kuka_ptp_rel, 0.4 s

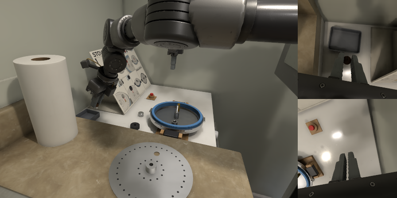R joints 119 -23 137 92 55 25 -156, 579 -257 161, 0 0 -100, 0 -100 0, 6. L joints 92 14 -108 57 -55 -7 131, 761 182 93, 47 -4 -88, -7 -100 0, 16. Torso joints 758. Base. Camera 360 645 391, 33 -84 -43, -92 -38 4

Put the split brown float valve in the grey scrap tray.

R: PTP_REL {A1 0.11, A2 -0.07, A3 -0.03, A4 0.17, A5 0.03, A6 -0.04, A7 -0.06}
R: GRIP(8.0)
L: PTP_REL {A1 -5.73, A2 -12.84, A3 -9.82, A4 -31.39, A5 6.09, A6 16.86, A7 -7.60}
L: GRIP(0.0)
